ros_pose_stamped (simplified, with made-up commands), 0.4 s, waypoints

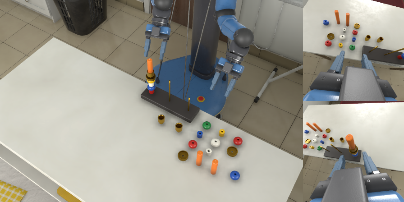R 509 158 199, 64 30 -70, 42 -91 0, 56. L 453 459 149, 70 9 -71, 13 -99 0, 54. Camera 1276 889 1217, -44 -44 -78, -67 74 -4
right_pose: {position: {x: 0.5094, y: 0.1580, z: 0.1986}, orientation: {x: -0.901, y: -0.200, z: -0.376, w: 0.083}}
right_gripper: {position: 0.0560}
left_pose: {position: {x: 0.4531, y: 0.4594, z: 0.1490}, orientation: {x: -0.921, y: -0.059, z: -0.383, w: 0.025}}
left_gripper: {position: 0.0543}

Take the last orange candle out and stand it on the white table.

right_pose: {position: {x: 0.5586, y: 0.1816, z: 0.1931}, orientation: {x: -0.901, y: -0.200, z: -0.376, w: 0.083}}
left_pose: {position: {x: 0.4533, y: 0.4594, z: 0.1490}, orientation: {x: -0.921, y: -0.060, z: -0.383, w: 0.025}}
